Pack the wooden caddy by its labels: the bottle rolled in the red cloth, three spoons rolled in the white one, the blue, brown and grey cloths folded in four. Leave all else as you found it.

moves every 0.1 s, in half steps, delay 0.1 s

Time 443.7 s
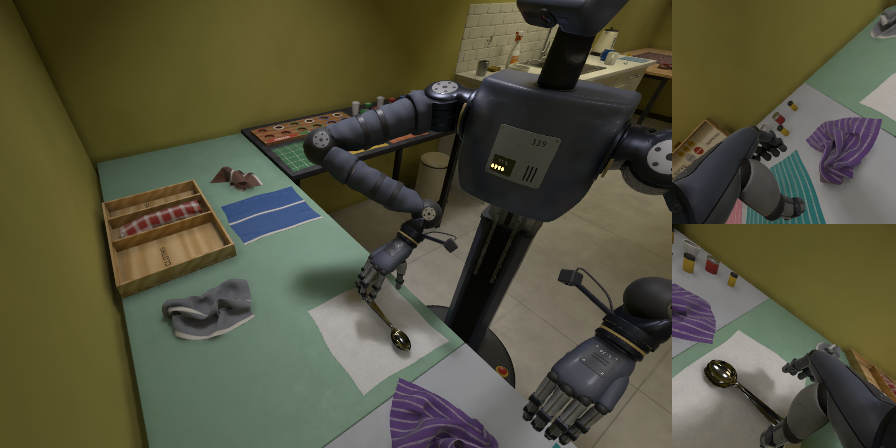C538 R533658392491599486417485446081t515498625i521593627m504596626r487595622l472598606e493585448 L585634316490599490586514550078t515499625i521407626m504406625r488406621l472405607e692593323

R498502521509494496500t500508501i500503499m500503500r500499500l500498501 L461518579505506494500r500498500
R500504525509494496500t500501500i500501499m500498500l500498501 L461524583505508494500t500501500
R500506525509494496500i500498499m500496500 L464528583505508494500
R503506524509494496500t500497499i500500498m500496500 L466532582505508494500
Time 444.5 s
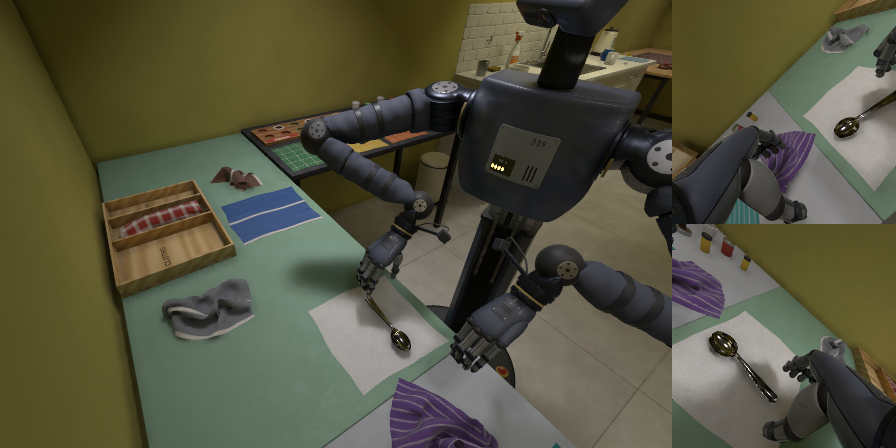C538 R534660403497600498422496438073t515507626i521596627m504594625r487595622l472596607e491584458 L571647350498600498591503541080t515501625i521406626m504406625r487405621l472405607e666617327

R511516531505492496500e502516544 L476548571505506496500e456542529
R512520533503492495500i500503500e504522549 L479556570504506493500
R515524532504492493500t500506500i500499501m500498500e506524553 L484560566503506495500
R514524530503492495500t500498500i500499500m499500500e507522547 L487558559505504496500
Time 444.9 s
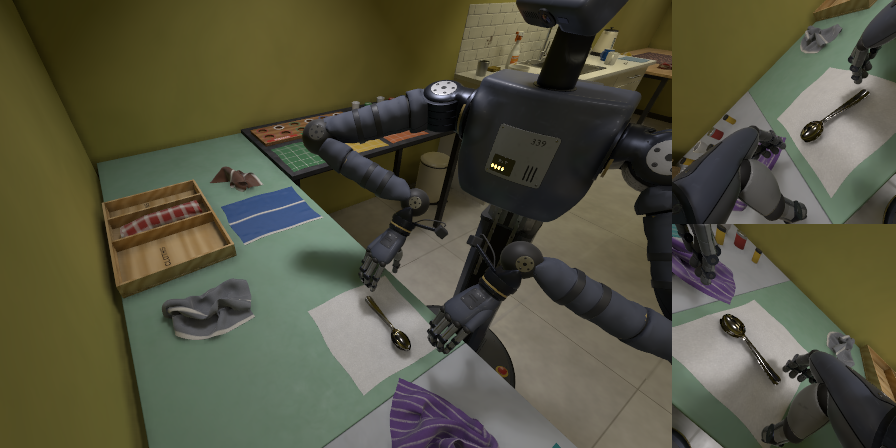C538 R537665410502600501426502433079t515501625i521597626m504594625r487595622l472596607e491588468 L566659365502600501593498537080t515501625i521406626m504406625r488405621l472405607e658626334

R513522527502494496500t500504500i500497500m500499500 L490552549505504496500
R510516519502496496500t500496499i500499499m500501500 L493540535
R507512513 L495528522501502498500
R503506506501498498500 L497514510
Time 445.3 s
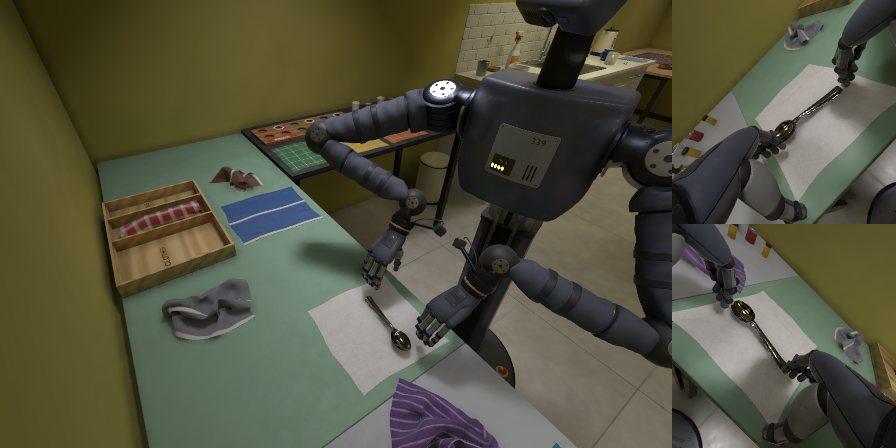C538 R539669415504600502428504431079t515500624i521594625m504594625r487595622l472596607e492591473 L565668373505600503594495535080t515501625i521406626m504406625r488405621l472405607e655631339

Rt500499500
L502500501
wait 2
Lt500502500i500501500m500501500r500501500l500502501
Li500508501m500508500r499508500l497504502
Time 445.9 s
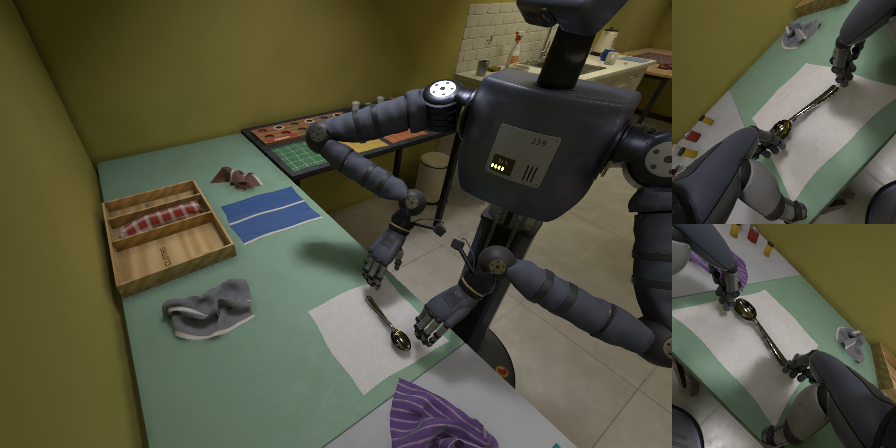C538 R540669415504600503429505430080t515499624i521594625m504594625r487595622l472596607e492590473 L565669374505600503594495535080t515501625i521406626m504406625r487405621l472405607e655631340

Lt500501500i502508501m499505501r498508500l498507503
Li503504501m498503502r497505501l498505502
Li502503501m498503502r497503502l497503501
Li501503501r498503502
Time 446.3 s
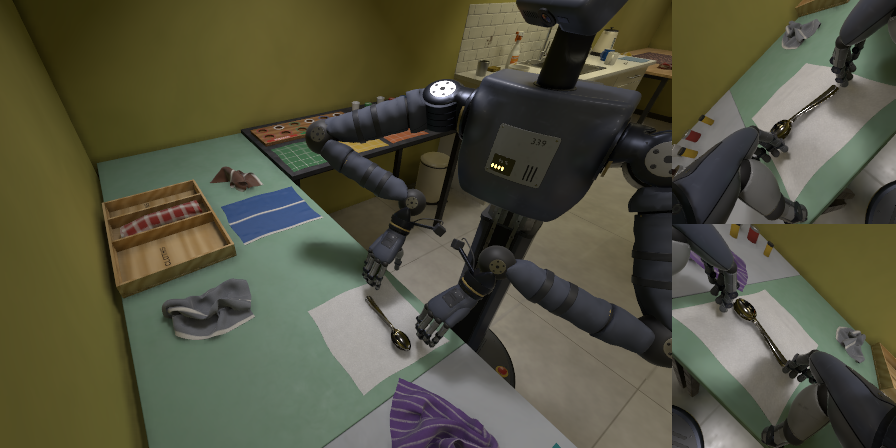C538 R540669415504600503429505430080t515499624i521594625m504594625r487595622l472596607e492590473 L565669374505600503594495535075t515502625i524413627m502411627r484413622l469411610e655631340

Li500505501m500504501r500505501
Li499506500m500504501r501506500l499498499
Li499506500m501505501r501506500
Li499506500m501505500r501505500
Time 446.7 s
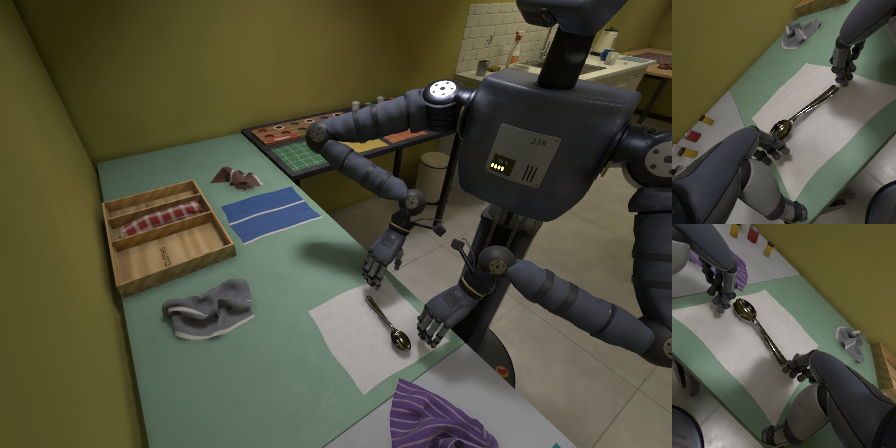C538 R540669415504600503429505430080t515499624i521594625m504594625r487595622l472596607e492590473 L565669374505600503594495535069t515502625i523420628m502417628r485420623l468414610e655631340

Li500505500m500506500r500505500l499497499
Li500505500m500506500r500505500l499497499
Li500505500m500505500r500505500
Rt500498500i500495500m500493500r500494500l500495502 Li499505500m500505500r501505500
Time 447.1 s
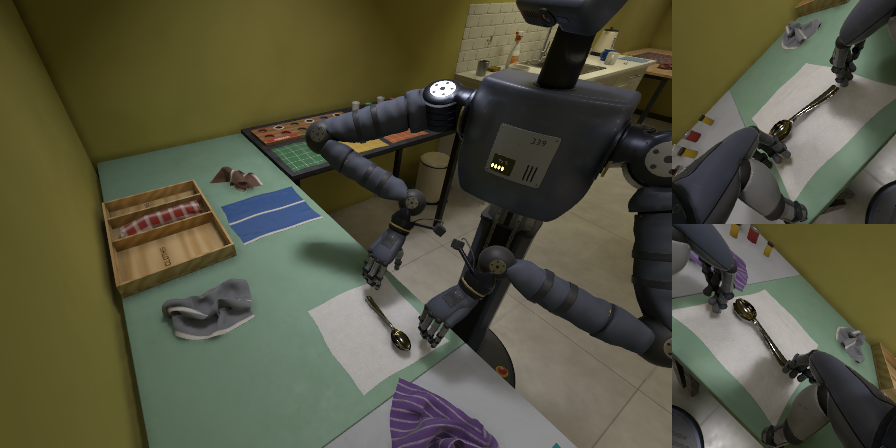C538 R540669415504600503429505430080t515499624i521594625m504594625r487595622l472596607e492590473 L565669374505600503594495535062t515502625i523427628m503424628r485426623l468414610e655631340

Ri501492501r499492501l497496502 Li499505500m500506500r501505500
Ri503497501m498497501r497494501l498494502 Li499505500m500506500r501505500
Ri503497501m499497501r497496501l498496501 Li500506499m501506499r501505500
Ri502497501m499497501r498495501l498496501 Li500506499m501506499r501505500
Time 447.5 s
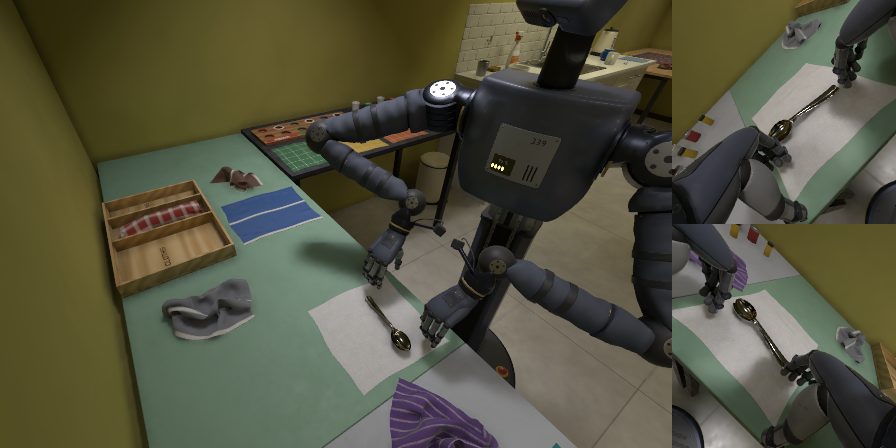C538 R540669415504600503429505430076t515497624i523589626m503588626r485588623l470589609e492590473 L565669374505600503594495535055t515502625i522433628m503431628r486432623l468414610e655631340

Rm500497501r499495501l499494501 Li500506499m501506499r501505499
Ri500497501m500497501r500495501l500494501 Li500505499m500506499r501506499
Ri499496501m500497501r500495500l501495501 Li499505499m500506499r500506499
Ri499496500m500497501r501494500l501495501 Li499505499m500506498r500505499
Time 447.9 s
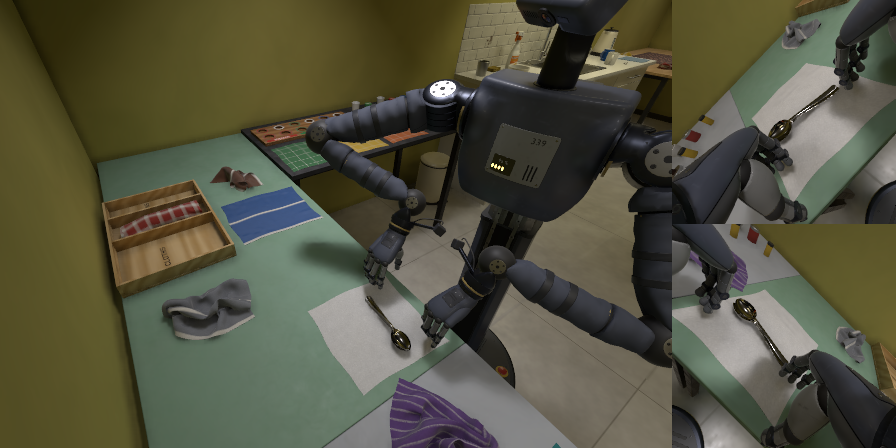C538 R540669415504600503429505430072t515497624i524584628m503584627r484581624l469582610e492590473 L565669374505600503594495535048t515502625i522440626m504439627r487439623l468414610e655631340

Ri499495500m500496501r501495500 Li499504499m500505498r500504499
Ri500495500m500496501r501495500
Rm500495500r500495500 Li500501500
Ri500496500m500495500r500495500 Lm500501500
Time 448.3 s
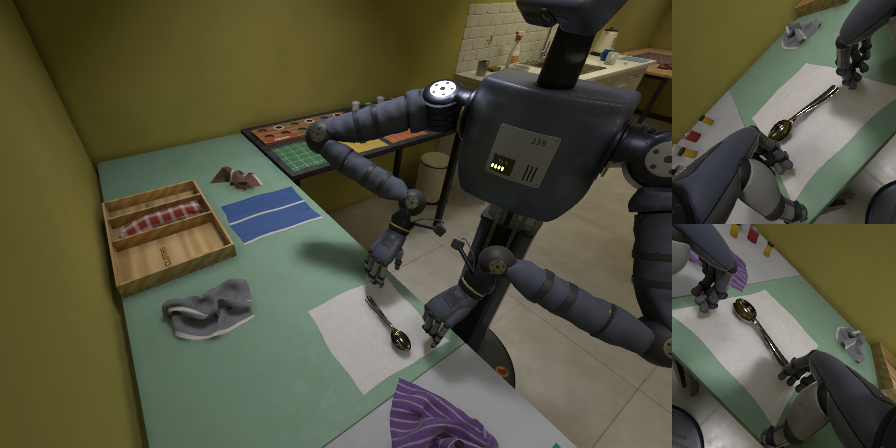C538 R540669415504600503429505430066t515497624i523578628m503579629r485574624l470579611e492590473 L565669374505600503594495535043t515502625i521444625m504444625r487443622l468414610e655631340

Ri500496500m500495500r501495500
Ri499496500m500495500r501495500
Ri499496500m500495500r501495500
Ri499496500m501494499r501495500
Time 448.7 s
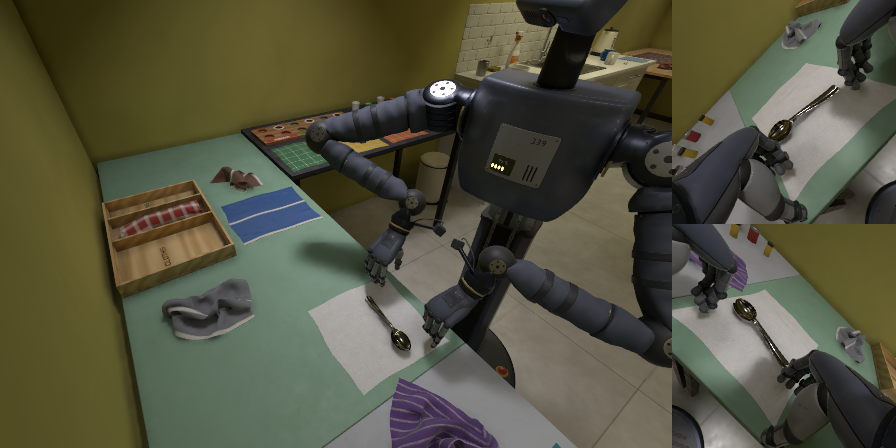C538 R540669415504600503429505430060t515497624i522573628m503572628r486567624l470579611e492590473 L565669374505600503594495535043t515502625i521444626m504444625r487443622l468413610e655631340

Ri500496500m501494499r501495499
Ri500495500m500494499r501494499
R500504500i500495500m500495500r500494499 L500504500
R500508500i500495499m500495499r500495499 L500508500
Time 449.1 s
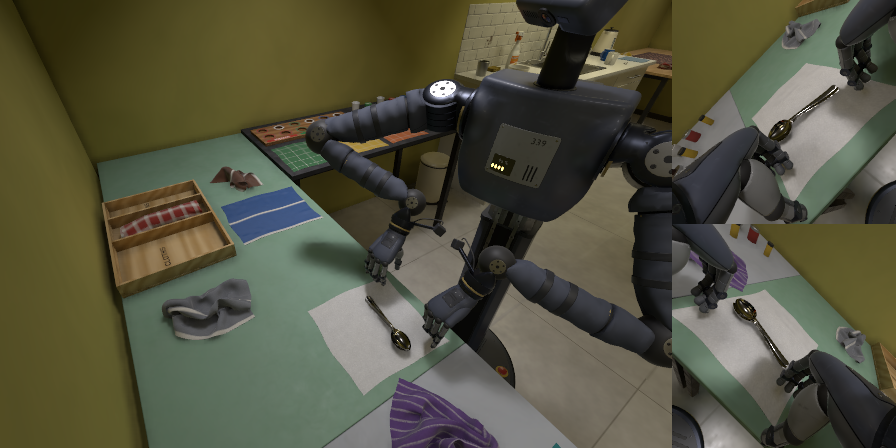C538 R540670415504600503429505430053t515497624i522567628m503565627r487560622l470579611e492591473 L565670374505600503594495535043t515502625i521444626m504445625r487443622l468413610e655631340

R500512500i500494499m500495499r500495499 L498512499
R500514500i499494499m500494499e505514507 L498516499
R500516500m500495499e508518511 L498516499l499498499
R500518500i499495499m501495499e508518511 L498516499
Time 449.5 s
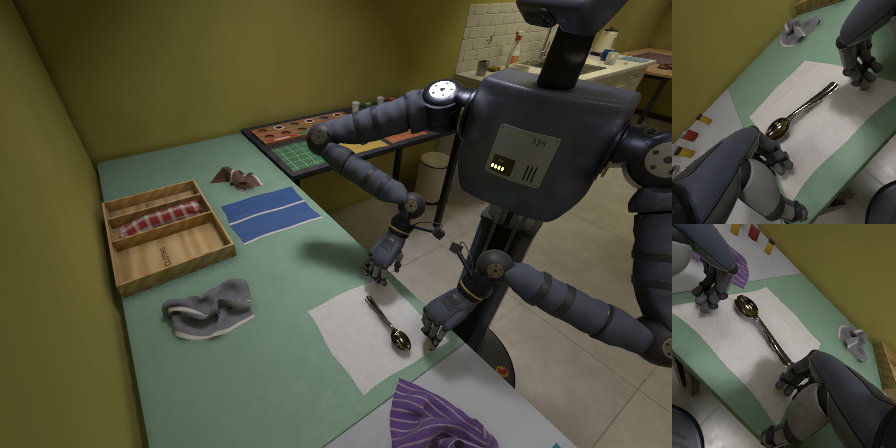C538 R540672415504600503429505430047t515497624i521561626m503559626r487556622l470579611e493593474 L564672374505600503594494535043t515502625i521444626m504445625r487443622l468413610e655632340

R500516500i500495499 L498516499
R502514501500502500500 L498514499
R502510501 L500510500l499497499
R500506500 L500506500
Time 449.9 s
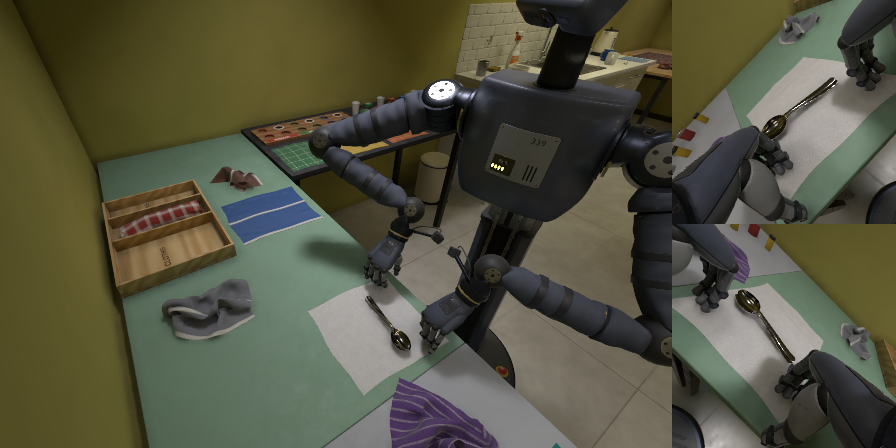C538 R540676415504600503428505431043t515497624i521556625m504556626r487556622l470579611e494596475 L564676374505600503594495535043t515502625i521444626m504445625r487443622l468415611e656632341

hold
hold
R500500500
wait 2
L500502500
R500502500 L500504500
R500504500 L500506500
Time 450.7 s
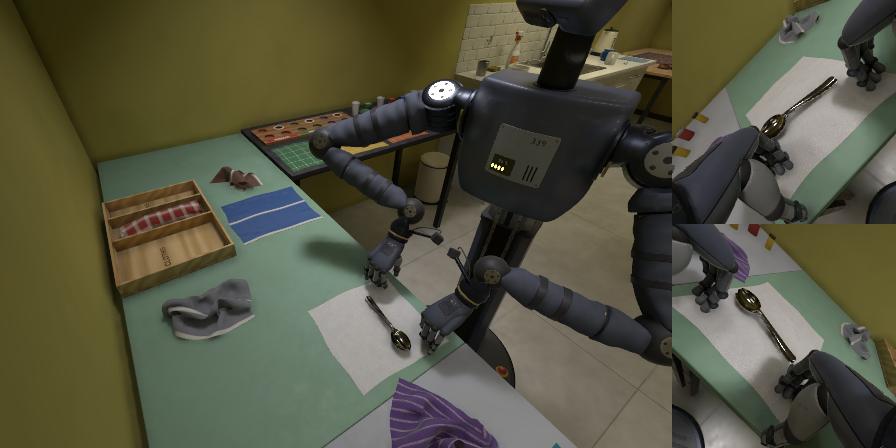C538 R540676415504600503428505431043t515497624i521556625m504555625r487556622l470579611e495596475 L564676374505600503594495535043t515502625i521445625m504445625r487443622l468414610e656632341

R500506500
L503506499500502500500
R502504501
hold
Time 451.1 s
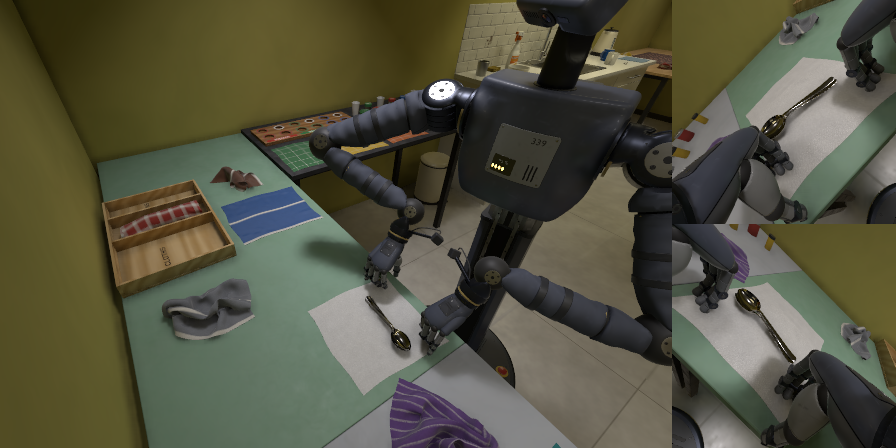C538 R540676415504600502428505431042t515497624i521555625m504555625r487556622l470579611e495596475 L564676374504600503594496534042t515502625i521445625m504445625r487443622l468414610e656632341

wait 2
R504504505500500500500 L505506503
R508504506 L511506506500498500500
R513504509499500502500 L518506509499498502500
R517504511498498504500 L523506512497500501500
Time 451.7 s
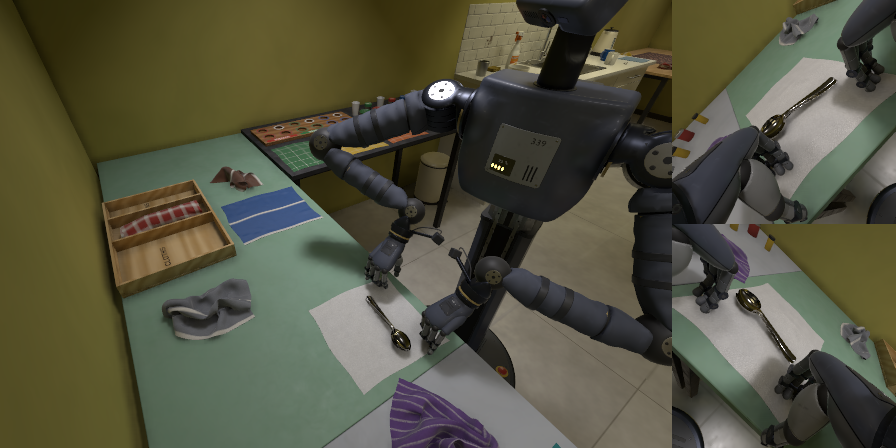C538 R541676416503600501428503431042t515497624i521555625m504555625r487556622l470579611e495597475 L565676375502600502594497535042t515502625i521445625m504445625r487443622l468414610e658632342

R518504514498498504500 L525506513497500501500
R517504511 L522506514499500502500
R517504511499500502500 L520508513498500504500
R515504510500500504500 L520506510496500503500l499497499
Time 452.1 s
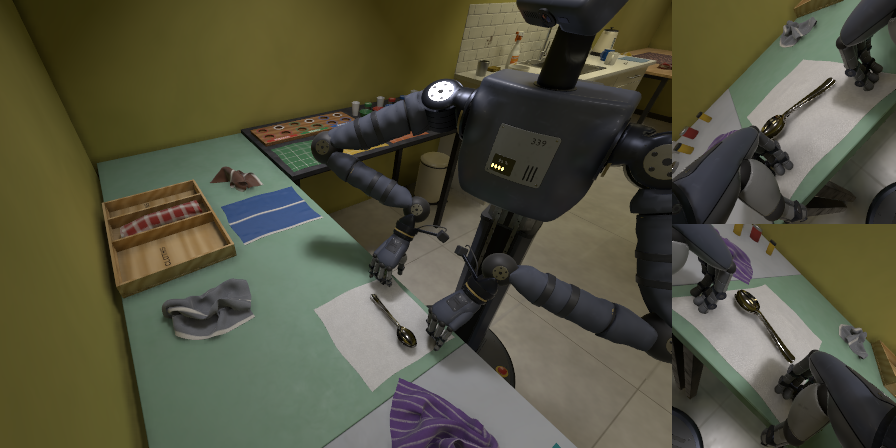C538 R544676418501600500428501430043t515497624i521555625m504555625r487556622l470579611e497600475 L569676377500600501594500535042t515502625i521445625m504445625r487443622l468413610e662633343

R513504509500500504500 L520506510497500501500
R513504509498500504500 L516506508497500501500
R513504509497500505500 L514506507495500504500
R511504508495500509500 L514506507494500508500
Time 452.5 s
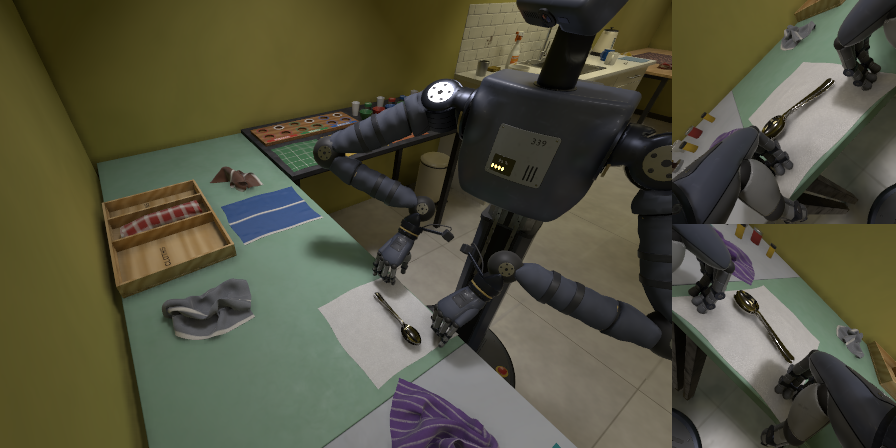C538 R547676420498600498428497430043t515497624i521555625m504555625r487556622l470579611e498604474 L572676379497600498594503535043t515502625i521444625m504445625r487443622l467413610e666633345

R510504507493500514500 L514506507492500511500i501501500
R510506507489500517500 L512508506490500515500
R510506507489500517500 L511506506489500517500i501502499
R510504507491500518500i499500500 L511506506489500517500i500502499
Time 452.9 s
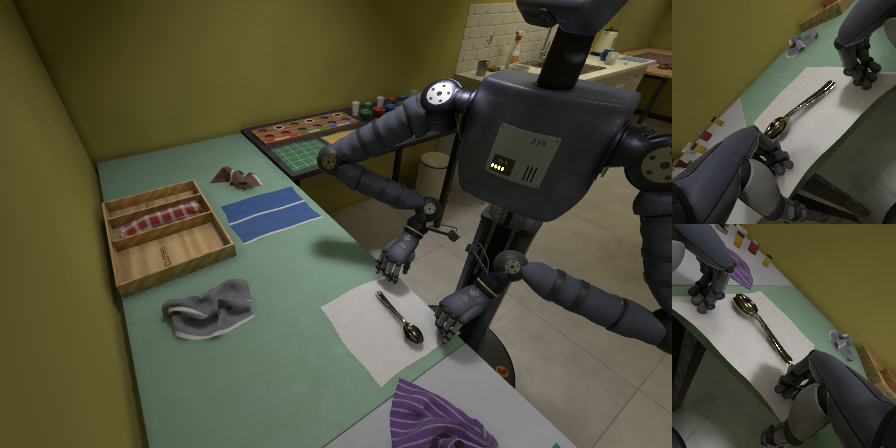C538 R548676421487599491429484431043t515497624i521556626m504555625r487556622l470579611e502610473 L574676380487599492593515534043t515502625i522444626m504445625r487443622l467412610e672634347

R509504505490500520500i499499500 L508508506488500519500i499502499
R509506505488500519500 L508506506488500519500i499500500
R508506506488500519500 L511506506488500519500
R508504506488500519500i501498499 L509506505488500519500i499500501
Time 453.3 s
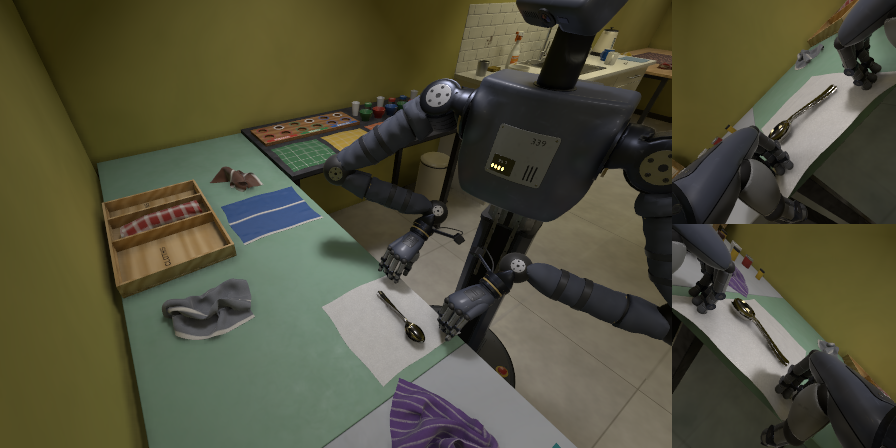C538 R549677421473595483433469433043t515497624i520556626m504556626r487556622l470579611e507617471 L575677381473595483589531532043t515502625i521444625m504445625r487443622l467412610e678634351

R508504506490500520500i501499499 L509506505489500517500
R507504504490500520500 L509506505488500519500i500502500l500499500
R507504504488500519500 L509506505488500519500i500501499
R507506504488500519500 L509506505488500519500i501500500
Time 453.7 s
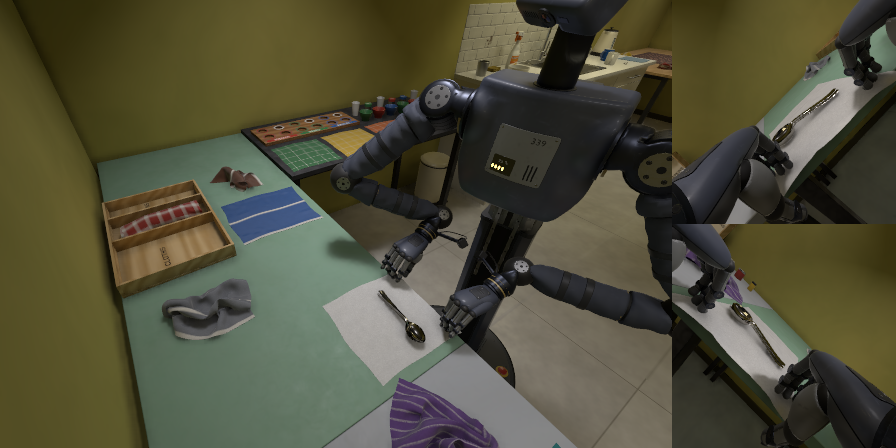C538 R551677422460588475438454436043t515497624i521555625m504556626r487556622l470579611e512623471 L576677381460588475584546529043t515502625i521443626m504445625r487443622l467412610e683634355

R508506506488500519500 L509506505488500519500i500501499l500501500
R508506506488500519500 L508506506488500519500
R507504504488500519500i500499500 L506506505488500519500i500502499l501502501
R505504503489500517500 L505508503488500519500l502504501
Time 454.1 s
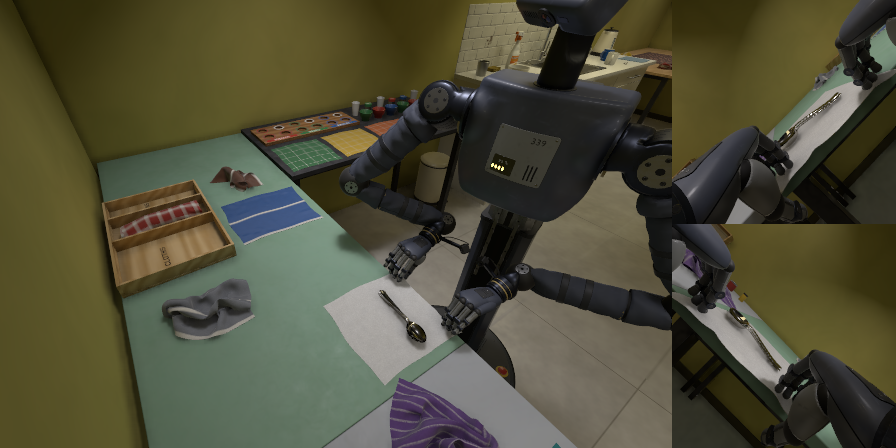C538 R552678423448579467446440441044t515497624i521557625m504556626r487556622l470579611e520629479 L578678382448579468576560524043t515502625i521443626m504445625r487443622l467413610e686634358

R505504503490500515500i500499500 L505508503490500515500
R504502505491500513500 L507508504491500513500l500501500
R504502502494500512500 L505508503494500511500l500501500
R502502501495500509500 L504504502496500507500l500501500
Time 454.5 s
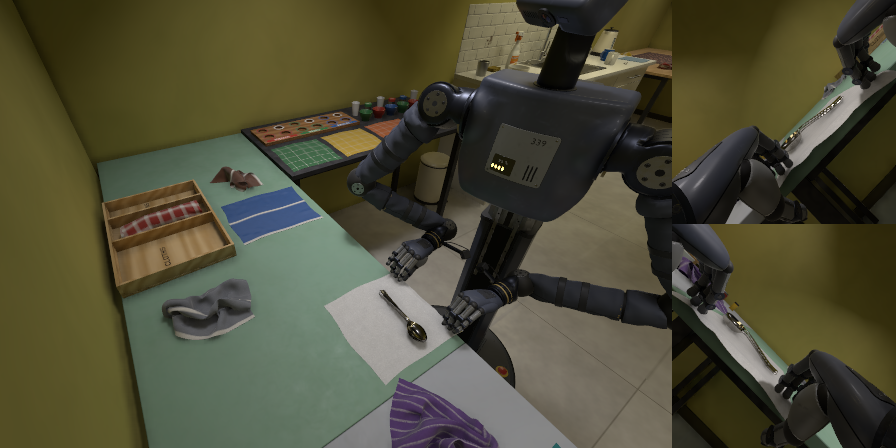C538 R553678424439570462453430446043t515497624i521556625m504556626r487556622l470579611e525632483 L579679382439569462568570519045t515502625i521441626m504444625r487443622l468416611e686635359

R502502501 L502504501498500504500i500504499l501502500
L500502500i500504499l501502500
Li500506498l501503500
Li499507498l501503500
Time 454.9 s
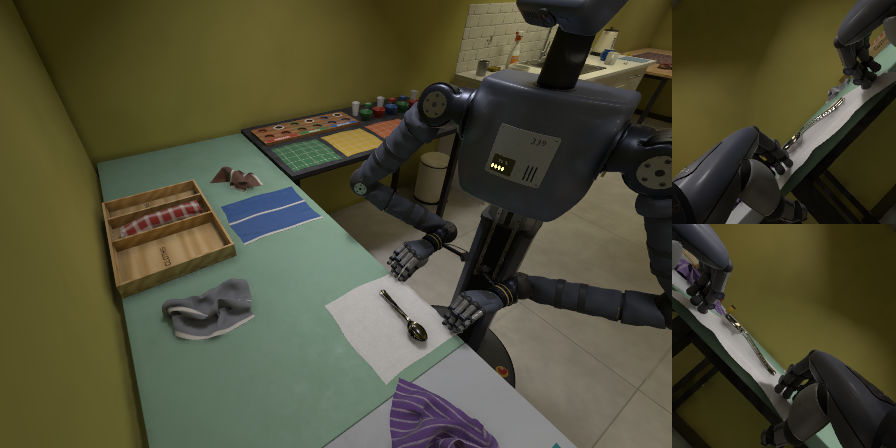C538 R553678424437567461455428447043t515497624i521556625m504556626r487556622l470579611e526632483 L579679383437567461566573518044t515502625i521441626m504444625r487443622l469418611e685635359

Re503500511 Ll501503500
Li499507498l501503500
L500504500i500507497l501503500
Ll501503500
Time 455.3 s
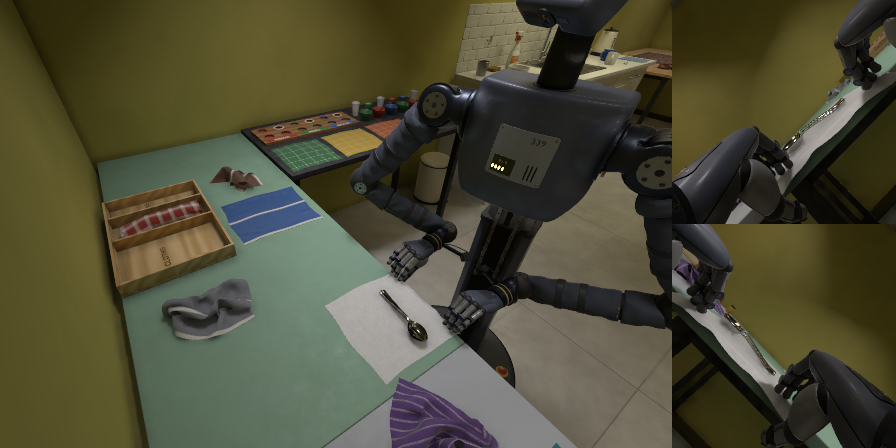C538 R553678424437567461455428447043t515497624i521556625m504556626r487556622l470579611e526632485 L578678383437567461566573518043t515502625i521443626m504444625r487443622l471423611e685635359

Lt501493500i500501499
Lt502481501i500504499l500502500
Lt501485501i500503499
Lt500487501i500503500
Lt501489500l501501500
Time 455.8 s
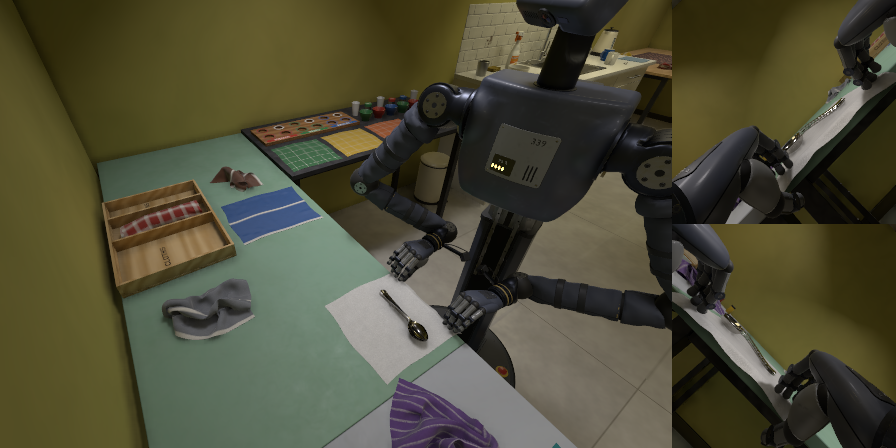C538 R553678424437567461455428447043t515497624i521556625m504556626r487556622l470579611e526632485 L579679383437567461566573518028t517487626i521443626m504444625r487443622l471426611e685635359

Lt501489500
Lt501489500i500505499
Lt501490500i499507498
Lt501489499
